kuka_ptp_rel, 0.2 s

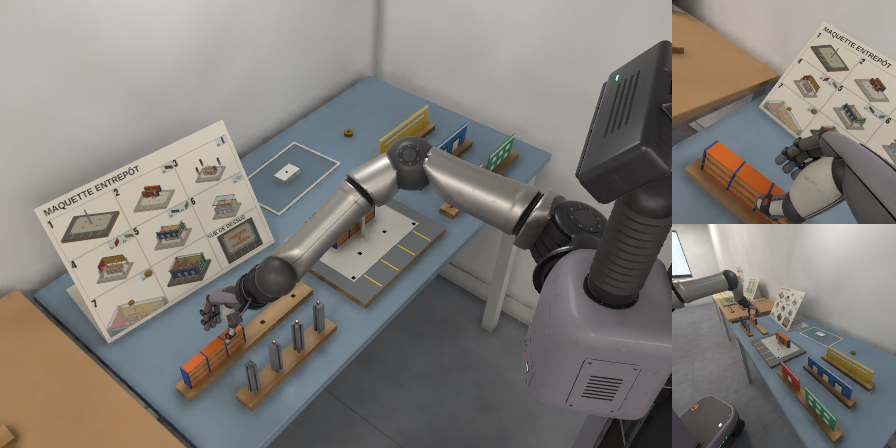R joints 103 26 53 80 -119 -45 114, 651 -84 834, 17 29 -94, 85 -52 0, 36, tips 12 15 105, 18 63 105, 3 63 105, -11 64 102. Torso joints 713. Base. Camera 310 604 1809, 12 -71 -69, -99 -16 -1

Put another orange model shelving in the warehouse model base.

PTP_REL {A1 -1.42, A2 -0.55, A3 -0.43, A4 -0.80, A5 -1.40, A6 0.79, A7 1.29}
GRIP(36.2)
